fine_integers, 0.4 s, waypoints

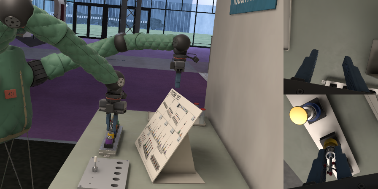R 690 -44 925, 0 0 -100, 100 9 0, 16. L 873 329 1092, 0 0 -100, 30 -95 0, 46. Base. Camera 1301 -1466 1375, -32 93 -19, 94 34 8
69032,-4417,92467,21132,23161,-11,1611,87303,32938,109209,31033,4806,-30,4583,0,0,0

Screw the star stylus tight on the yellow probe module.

69084,-4437,92465,21104,23208,-19,3111,87307,32971,109193,31090,4952,74,4583,-3,1,10
